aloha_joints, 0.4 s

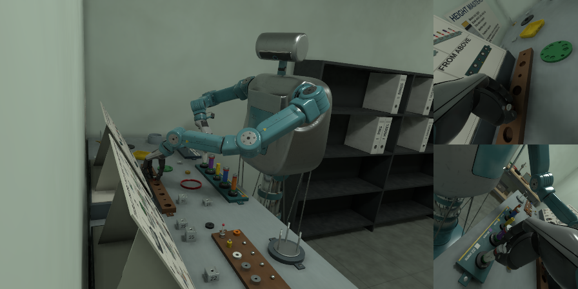R joints 47 64 -62 129 87 -59 -36, 305 -168 113, 0 0 -100, 0 100 0, 13, tips 16 33 124, 25 62 125, 6 59 125. L joints 56 0 -52 53 43 -55 -8, 584 -27 37, 0 0 -100, -71 71 0, 19, tips 15 -29 125, 24 -62 126, 6 -64 125. Torso joints 400. Base. Camera 837 1117 514, -40 -88 -26, -91 39 10
[0.975, -0.002, -0.899, 0.923, 0.744, -0.954, -0.135, 0.20, 0.015, -0.029, 0.125, 0.024, -0.062, 0.126, 0.006, -0.064, 0.125, 0.824, 1.122, -1.079, 2.257, 1.518, -1.023, -0.624, 0.14, 0.016, 0.033, 0.124, 0.025, 0.062, 0.125, 0.006, 0.059, 0.125, 0.400, 0.000, 0.000, 0.000]

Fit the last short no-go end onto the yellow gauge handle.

[0.974, -0.001, -0.899, 0.922, 0.744, -0.952, -0.136, 0.05, 0.015, -0.035, 0.125, 0.024, -0.052, 0.126, 0.006, -0.056, 0.125, 0.823, 1.122, -1.080, 2.256, 1.517, -1.023, -0.625, 0.00, 0.018, 0.048, 0.119, 0.023, 0.053, 0.122, 0.005, 0.053, 0.122, 0.399, 0.000, 0.000, 0.000]
